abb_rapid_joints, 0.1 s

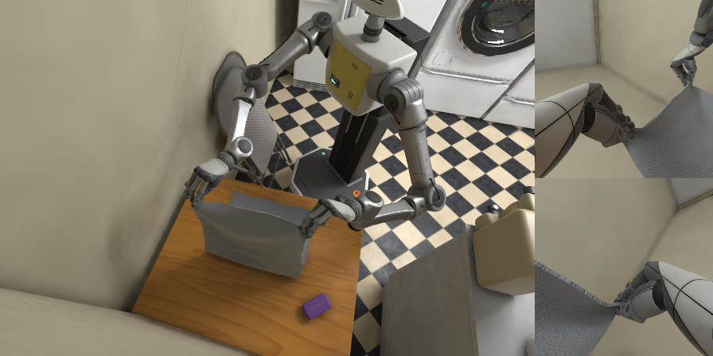R joints 84 7 -80 44 -35 -35 121, 873 226 1158, 82 32 -47, 42 22 88, 0, tips 18 45 135, 26 57 137, 5 44 132, -11 51 132. L joints 1 50 7 110 -50 -7 80, 631 467 1158, 96 13 -26, -29 31 -91, 0, tips 17 -42 135, 26 -52 135, 8 -52 136, -11 -52 132. Torso joints 724. Camera 846 659 1889, -24 -46 -86, -87 49 -2
T_ROB_R: MoveAbsJ [83.9,6.9,-80.0,43.8,-35.1,-35.2,120.8], vmax, fine, tool0;
T_ROB_R: g_MoveTo 0.0;
T_ROB_R: Set_thumb [17.6,44.9,134.5];
T_ROB_R: Set_index [25.6,57.4,136.6];
T_ROB_R: Set_middle [5.2,44.5,132.0];
T_ROB_R: Set_ring [-11.0,51.3,131.6];
T_ROB_L: MoveAbsJ [0.7,50.5,7.2,110.1,-49.8,-6.6,80.5], vmax, fine, tool0;
T_ROB_L: g_MoveTo 0.0;
T_ROB_L: Set_thumb [17.0,-41.6,134.8];
T_ROB_L: Set_index [26.3,-51.7,134.8];
T_ROB_L: Set_middle [8.1,-52.3,136.2];
T_ROB_L: Set_ring [-11.0,-51.6,131.7];
Set_torso [724.5];

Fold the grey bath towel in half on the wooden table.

T_ROB_R: MoveAbsJ [83.9,6.9,-80.0,43.8,-35.1,-35.2,120.9], vmax, fine, tool0;
T_ROB_R: g_MoveTo 0.3;
T_ROB_R: Set_thumb [20.2,70.3,122.9];
T_ROB_R: Set_index [20.8,37.8,128.9];
T_ROB_R: Set_middle [5.3,43.4,131.3];
T_ROB_R: Set_ring [-11.0,52.1,131.6];
T_ROB_L: Set_thumb [20.6,-69.8,122.6];
T_ROB_L: Set_index [21.3,-39.1,128.7];
T_ROB_L: Set_middle [5.8,-43.5,131.3];
T_ROB_L: Set_ring [-11.0,-52.0,131.6];
